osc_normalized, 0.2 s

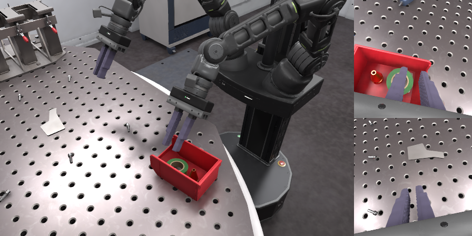R 690 -200 1095, 59 0 -81, 0 -100 0, 14. L 700 164 1046, 64 10 -77, 15 -99 0, 24. Camera 1053 567 1600, -51 -56 -65, -73 68 0

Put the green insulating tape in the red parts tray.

[0.000, 0.000, 0.000, 0.000, 0.000, 0.000, 0.75, -0.138, -0.016, 0.172, 0.000, 0.000, 0.000, 0.56]
